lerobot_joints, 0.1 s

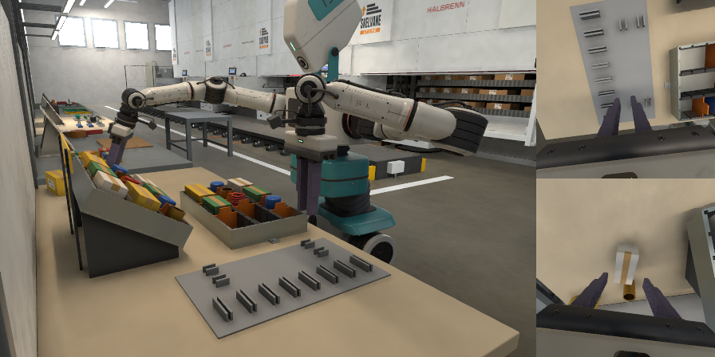R joints 106 21 -125 41 -70 65 34, 722 -310 960, 35 -11 -93, 30 95 0, 81. L joints 100 83 -82 123 101 -104 -132, 337 372 987, 0 0 -100, 12 -99 0, 24. Torso joints 331. Base. Camera 747 1058 1259, -40 -88 -25, -91 41 1
{"right_j1.pos": 106.1, "right_j2.pos": 21.0, "right_j3.pos": -125.1, "right_j4.pos": 41.3, "right_j5.pos": -69.9, "right_j6.pos": 65.1, "right_j7.pos": 34.3, "right_grip.pos": 63, "left_j1.pos": 99.9, "left_j2.pos": 83.2, "left_j3.pos": -82.0, "left_j4.pos": 122.7, "left_j5.pos": 100.8, "left_j6.pos": -104.3, "left_j7.pos": -132.2, "left_grip.pos": 19, "t1.pos": 330.9, "forward.pos": 0.0, "left.pos": 0.0, "turn_left.pos": 0.0}

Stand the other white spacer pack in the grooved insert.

{"right_j1.pos": 104.7, "right_j2.pos": 20.6, "right_j3.pos": -125.2, "right_j4.pos": 39.9, "right_j5.pos": -70.2, "right_j6.pos": 63.9, "right_j7.pos": 33.9, "right_grip.pos": 63, "left_j1.pos": 99.9, "left_j2.pos": 83.2, "left_j3.pos": -82.0, "left_j4.pos": 122.7, "left_j5.pos": 100.8, "left_j6.pos": -104.3, "left_j7.pos": -132.2, "left_grip.pos": 19, "t1.pos": 330.9, "forward.pos": -0.1, "left.pos": 0.0, "turn_left.pos": 0.0}
